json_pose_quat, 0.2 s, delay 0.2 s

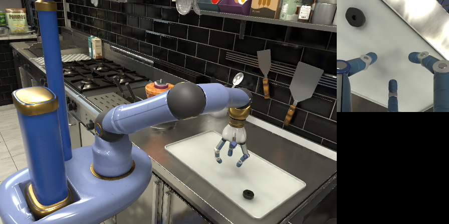R 436 -231 101, -1 1 -100, -11 99 1, 64, tips 0 -40 146, 35 20 147, -35 20 147. Base. Camera -312 -729 673, 59 69 -41, 78 -63 6
{"arm": {"position": [0.436, -0.231, 0.101], "rotation": [0.002, 0.053, -0.999, -0.004], "gripper": 0.064, "thumb": [0.000, -0.040, 0.146], "index": [0.035, 0.020, 0.147], "middle": [-0.035, 0.020, 0.147]}, "base": [0.000, 0.000, 0.000]}

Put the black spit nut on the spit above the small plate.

{"arm": {"position": [0.427, -0.330, 0.072], "rotation": [0.001, -0.010, -1.000, 0.000], "gripper": 0.065, "middle": [-0.034, 0.020, 0.146]}}
